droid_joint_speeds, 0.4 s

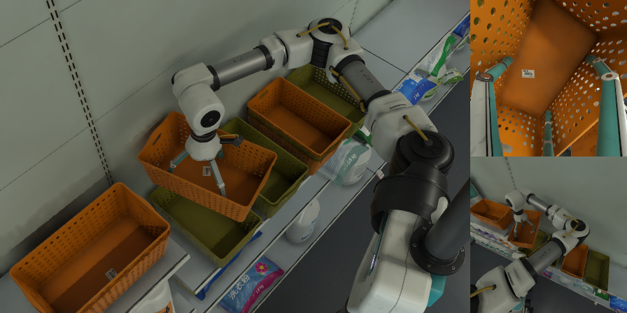R joints 85 50 -86 104 -93 90 147, 479 -174 323, 1 1 -100, 6 100 1, 174, tips 0 -92 201, 83 46 200, -83 46 201. Torso joints 545. Base. Camera 162 447 1443, 20 -53 -82, -92 -39 2

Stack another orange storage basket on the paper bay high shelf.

[0.27, 0.00, 0.15, 0.06, 0.28, 0.31, -0.48, 0.00, 0.000, 0.000, 0.000, 0.001, 0.003, -0.001, -0.002, 0.005, -0.003, 0.008, 0.000, 0.000, 0.000]
